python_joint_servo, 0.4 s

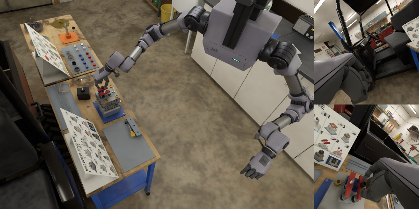R joints -15 50 99 18 -59 58, 415 -583 221, -1 0 -100, 77 -64 -1, 12, tips 15 27 125, 22 66 126, 5 44 74, -11 40 66, -27 38 59. L joints -25 42 124 23 -36 24, 435 359 280, 32 -14 -94, -94 9 -34, 0, tips 21 -44 80, 20 -47 125, 5 -44 74, -11 -40 66, -27 -37 60. Torso joints 676. Base. Camera 1036 167 1256, -55 -30 -78, -57 81 9
right.servo_j([-0.253, 0.881, 1.729, 0.313, -1.030, 1.009])
right.gripper.move(0.012)
right.move_thumb(0.015, 0.027, 0.125)
right.move_index(0.022, 0.066, 0.126)
right.move_middle(0.005, 0.044, 0.074)
right.move_ring(-0.011, 0.040, 0.066)
right.move_little(-0.027, 0.038, 0.059)
left.servo_j([-0.430, 0.733, 2.160, 0.402, -0.626, 0.426])
left.gripper.move(0.000)
left.move_thumb(0.021, -0.044, 0.080)
left.move_index(0.020, -0.047, 0.125)
left.move_middle(0.005, -0.044, 0.074)
left.move_ring(-0.011, -0.040, 0.066)
left.move_little(-0.027, -0.037, 0.060)
torso.move(0.676)
base.move(0.000, 0.000, 0.000)

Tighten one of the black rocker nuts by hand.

right.servo_j([-0.352, 1.114, 1.663, 0.956, -0.633, 0.212])
right.move_thumb(0.015, 0.028, 0.124)
right.move_ring(-0.012, 0.040, 0.066)
left.servo_j([-0.429, 0.730, 2.160, 0.400, -0.628, 0.425])
left.move_thumb(0.021, -0.045, 0.081)
left.move_index(0.021, -0.047, 0.125)
